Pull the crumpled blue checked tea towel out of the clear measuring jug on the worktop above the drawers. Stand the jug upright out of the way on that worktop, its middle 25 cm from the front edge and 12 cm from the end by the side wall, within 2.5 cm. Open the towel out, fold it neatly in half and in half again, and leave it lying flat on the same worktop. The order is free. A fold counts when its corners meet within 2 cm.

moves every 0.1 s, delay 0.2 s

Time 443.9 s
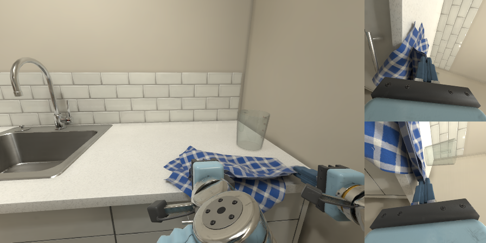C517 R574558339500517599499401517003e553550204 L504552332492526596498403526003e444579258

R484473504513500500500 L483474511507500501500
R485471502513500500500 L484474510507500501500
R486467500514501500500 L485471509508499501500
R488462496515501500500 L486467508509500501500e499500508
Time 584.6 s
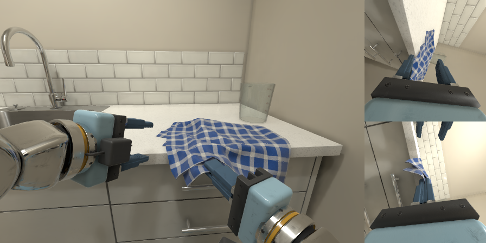C517 R510541314454492589504400493002e570554189 L478533319544527586512404524059e436596256

L505519486510502495500e484535571
L507517487509500495500e492527560
L512515486507499496500e498516540
L516513486506498496500e500510525
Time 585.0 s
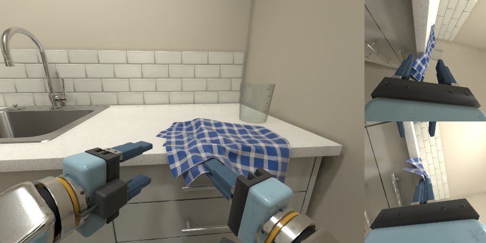C517 R510541313455492589504400493002e570554189 L480541313547511587506401509059e430611277

L519511487505497497500e500506516
L520510488505497498500e502499514
L517508489504498498500e502498514
L512506491503499499500e502497512
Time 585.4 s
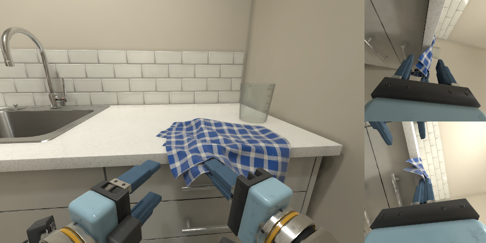C517 R510541314455492589504400492002e570554189 L486547308544501590500400501059e430614285

L508503494502499499500e502496508
hold
hold
hold
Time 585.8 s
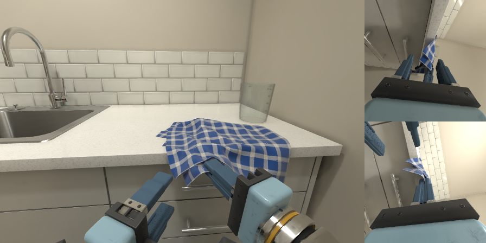C517 R510541314454492589504400493002e570554189 L491550305542496591498400496059e430613289

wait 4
L500499500
R500499499500499500500 L500499502500499500500
R500499499500498500500 L501499505501497500500
R500499500500495500500 L503499509501494500500
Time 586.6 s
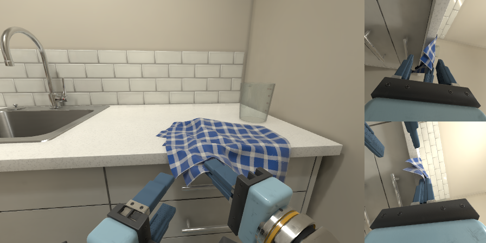C517 R510541313454492589504400492002e570555189 L491550305542496591498400497059e431613289

R500498500500494500500 L503499513502491500500
R501498499500493500500 L504498515502490499500
R500498498500493500500 L505498516502490499500
R501499499500494500500 L506497515502491499500
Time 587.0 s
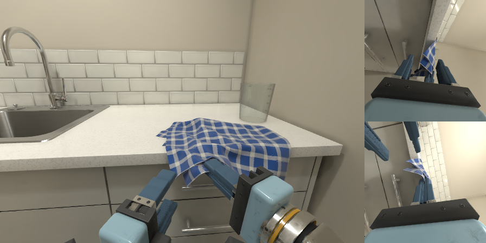C517 R510541314449492586504400493002e576560194 L492550310534494594498400495059e430612288

R501499499500495500500 L506496514502492500500
R500499499501496500500 L507496513503493500500
R500498499501497500500 L507496512502494500500
R500498499500498500500 L505496508502495499500
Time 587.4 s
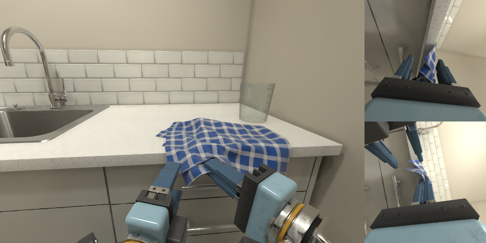C517 R510541313442492581504400493002e582567198 L494549316522492597498400492059e431609286

R500498499500498500500 L504496505
L502497502501498500500
hold
hold
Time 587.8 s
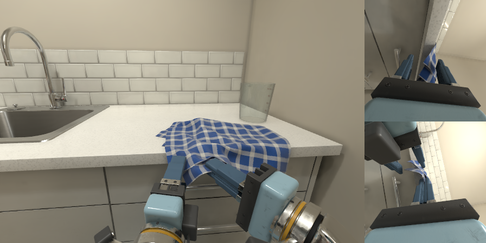C517 R510541314440491579505400493002e583569200 L496548320516489598498401490059e431606286

hold
L500499499
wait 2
L500499499500501497500
L499499499499501495505
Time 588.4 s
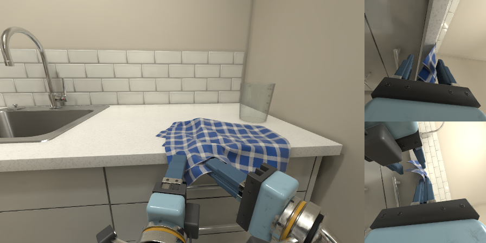C517 R510541314440491579505400493002e583569200 L496548320515489598498401489059e431606285

L498499500498501491500
L498499500498501487504
L498500500498502484500
L497500500498502483504
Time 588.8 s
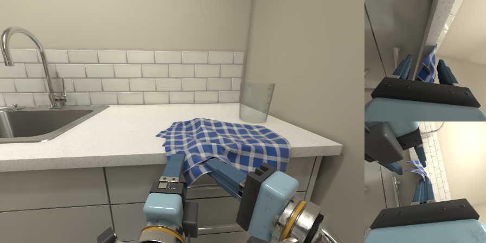C517 R510541314440491579505400493002e583569200 L496548320516490598486401492069e431607285

L497500500497502483500
L499499500497502483504
L500499500498502483500
L501498500498501484504
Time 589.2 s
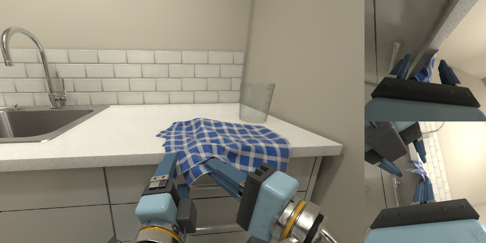C517 R510541314440491579505400493002e583569200 L495549320516490598463407496077e431608284

L501498500498501485500
L501498500497502485503e501497502
L501498501498502486500
L502497501498501488500
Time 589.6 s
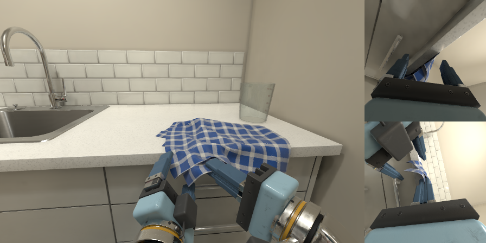C517 R510541314440491579505400493002e583569200 L495549321516489598444417500084e431608284

L501495500499501492500
L500492499499501496500
L499491499500500499500
L499490499500499501497
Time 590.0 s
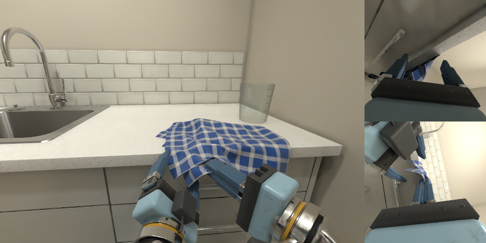C517 R510541314440491579505400493002e583569200 L495548321516490598434425503084e431607284

L499490499501499502500
L499490498501500503496
L499490498501500506500
L499490498501499508495
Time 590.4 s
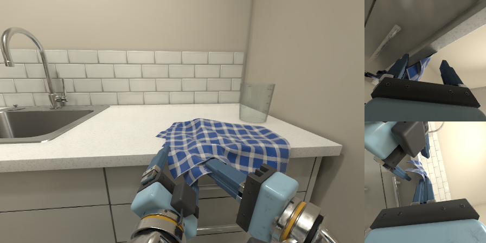C517 R510541314440491579505400493002e583569200 L495544321515490598435424502076e431604284

L500490498501499511500
L500491497501499512496
L500492497502499512500
L500492497502499511500
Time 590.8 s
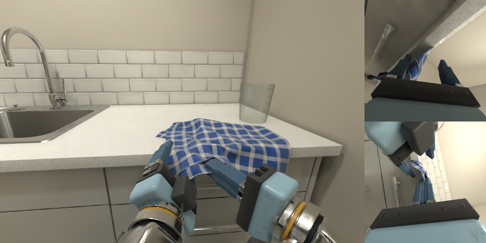C517 R510541314440491579505400493002e583569200 L495541321516491598447415501067e432602283

L500493498501499508500
L500495498501499506500
hold
hold
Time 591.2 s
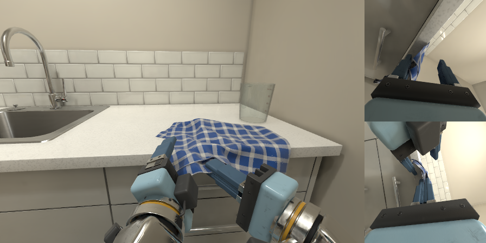C517 R510541314440491579505400493002e583569200 L495539320516491598458409499067e433600283

hold
L500498499500500501497
L499498498500500502493
L499498497500500504500
L498498497500499506496
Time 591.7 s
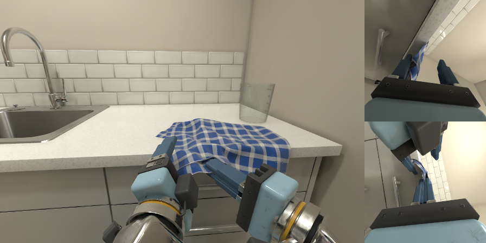C517 R510541314440491579505400493002e583569200 L495539320516491598460408498060e433599283

L498498497500499508500
L498498497500499508495
L498498496501500509500
L498497496501500509495
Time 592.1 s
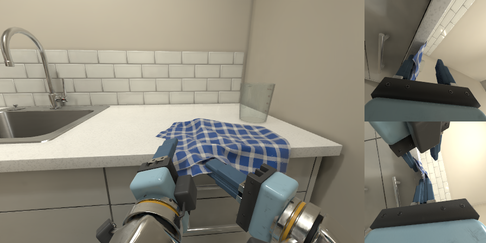C517 R510541314440491579505400493002e583569200 L494539319515493599469405498051e433599282

L498497497500499509500
L498497497500499510495
L498498497500499510500
L498498497500500509500
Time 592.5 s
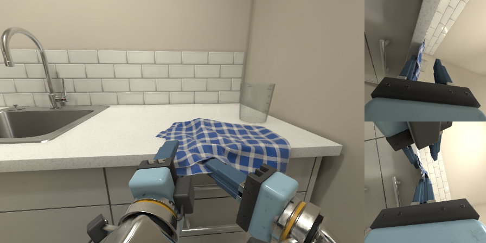C517 R510541314440491579505400493002e583569200 L493538318516494599482402497041e433598282

L499498498500500506500
L499498498500500504500
hold
hold
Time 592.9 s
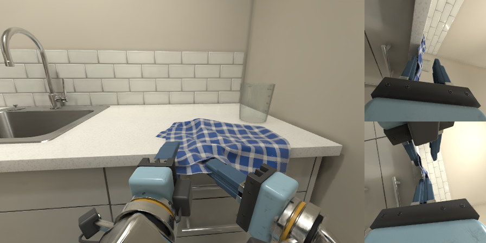C517 R510541314440491579505400493002e583569200 L493538318516496599492400497041e433598281

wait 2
L500499499500500501495
L500500499500500502487
L500502499500500503500
L501503499501500503492e500502504
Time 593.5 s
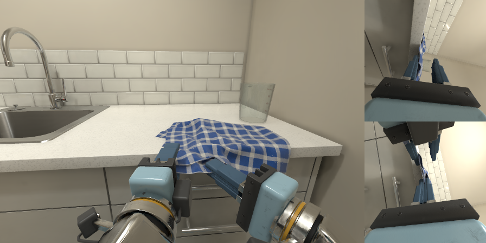C517 R510541314440491579505400493002e583569200 L493538318516496599493400498028e433598281

L501503499501500503500e500502505
L501503499501500503492
L500503499500499503500
L500503499500499504496
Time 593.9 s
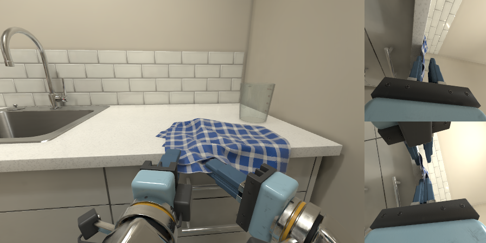C517 R510541314440491579505400493002e583569200 L493540318516496599498400497012e433599283

L500503499501500503500
L500502499501500502497
L500501499500500502500
L501499499
